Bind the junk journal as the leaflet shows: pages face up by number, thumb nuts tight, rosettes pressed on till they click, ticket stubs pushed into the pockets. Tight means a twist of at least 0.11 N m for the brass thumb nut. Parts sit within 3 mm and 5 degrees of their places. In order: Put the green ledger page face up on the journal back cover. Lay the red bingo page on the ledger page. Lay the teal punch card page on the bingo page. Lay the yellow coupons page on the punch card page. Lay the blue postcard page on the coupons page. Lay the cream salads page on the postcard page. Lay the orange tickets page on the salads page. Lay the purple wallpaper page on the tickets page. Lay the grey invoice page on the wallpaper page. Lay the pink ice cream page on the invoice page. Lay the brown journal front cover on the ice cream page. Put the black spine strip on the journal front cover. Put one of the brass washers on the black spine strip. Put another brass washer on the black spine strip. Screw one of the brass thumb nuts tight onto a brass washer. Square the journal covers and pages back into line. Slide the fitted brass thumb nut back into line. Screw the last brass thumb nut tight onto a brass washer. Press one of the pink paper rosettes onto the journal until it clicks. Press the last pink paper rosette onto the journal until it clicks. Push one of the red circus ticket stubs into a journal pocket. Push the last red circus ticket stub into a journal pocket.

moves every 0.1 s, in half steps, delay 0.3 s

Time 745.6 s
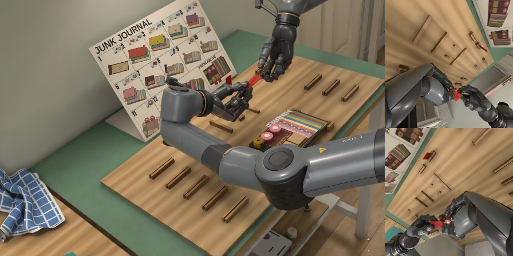C537 R527656506443518420514598511021t517528624i525566624m506566624r487540567e637602547 L514659491580480557485402487000t517460623i524446624m506448624r486457557e523639389

R488500486506498491500t500505499i500498500m500498499r500500498
R491502487t499500500i500501500m500499500r500500501
R494504487t500503499i500499500m500498500r500500499
R493502490t500499500i500499500r500500501
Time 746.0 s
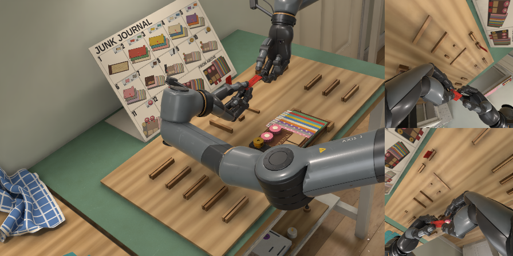C537 R525656504446524420521597515017t517531624i525565624m506564624r487540566e632600545 L514659491580480557485402487000t517460623i524446624m506448624r486457557e523639389

R493502490t500501500i500499500m500499500
Rt500505499i500497499m500498499r500500499
R497500495t501506498m500498499r500500497
Rt500498500i500501500m500501500r500500501
